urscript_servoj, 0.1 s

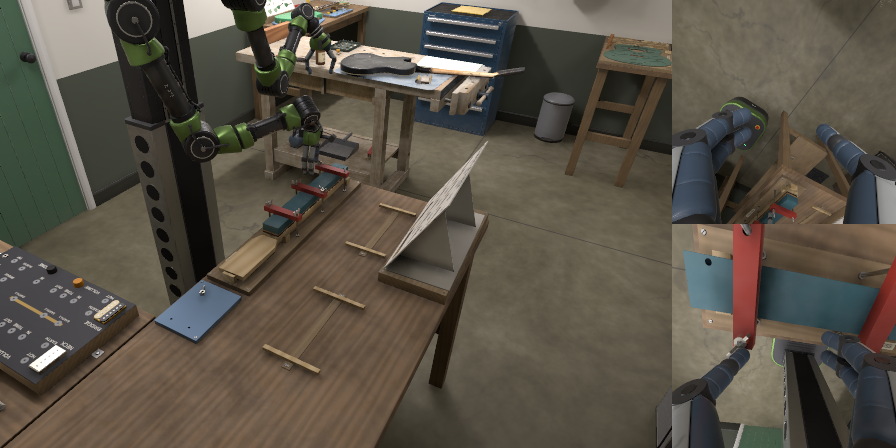R joints -53 12 92 31 -78 129, 333 212 983, 0 -1 -100, 26 -96 1, 78, tips 0 -47 145, 12 49 147, -12 48 147. L joints 98 19 111 39 -108 131, 79 700 1148, 0 0 -100, 87 50 0, 71, tips 0 45 145, 12 -43 146, -12 -44 146. Torso joints 782. Base. Camera 1129 -1088 1787, -39 72 -57, 88 48 2
servoj([-0.9334, 0.2051, 1.6016, 0.5354, -1.3678, 2.2465]) # right
rq_move(96) # right
set_thumb([0.000, -0.047, 0.145]) # right
set_index([0.012, 0.049, 0.147]) # right
set_middle([-0.012, 0.048, 0.147]) # right
servoj([1.7129, 0.3342, 1.9305, 0.6760, -1.8796, 2.2893]) # left
rq_move(111) # left
set_thumb([0.000, 0.045, 0.145]) # left
set_index([0.012, -0.043, 0.146]) # left
set_middle([-0.012, -0.044, 0.146]) # left
set_torso([0.782])
set_base([0.000, 0.000, 0.0000])

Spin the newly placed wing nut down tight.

servoj([-0.9389, 0.2299, 1.5690, 0.5351, -1.3561, 2.2458]) # right
rq_move(84) # right
set_thumb([0.000, -0.054, 0.145]) # right
set_index([0.012, 0.048, 0.147]) # right
servoj([1.7122, 0.3348, 1.9288, 0.6754, -1.8788, 2.2892]) # left
set_thumb([0.000, 0.046, 0.145]) # left
set_middle([-0.012, -0.043, 0.146]) # left
set_base([0.000, 0.000, 0.0003])
